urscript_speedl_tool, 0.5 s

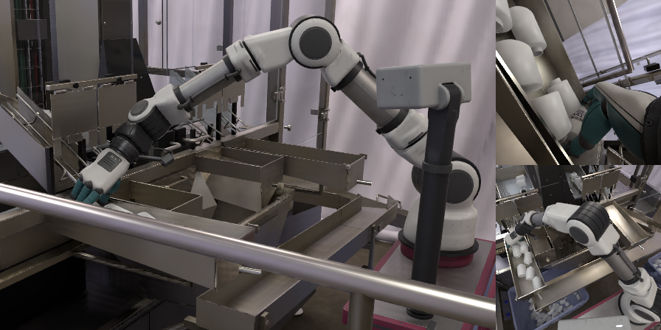R -316 423 1147, -48 88 8, -27 -6 -96, 56, tips 15 -2 124, 15 94 125, 6 44 74, -10 40 66. Camera 441, 1 26 97, 100 -3 0

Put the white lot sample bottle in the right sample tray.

speedl(in_tool([0.001, -0.001, 0.003, 0.00, 0.00, 0.00]), a=5)
rq_move(118)
set_thumb([0.000, 0.012, 0.000])
set_index([0.000, -0.007, 0.000])
set_middle([0.000, 0.000, 0.000])
set_ring([0.000, 0.000, 0.000])
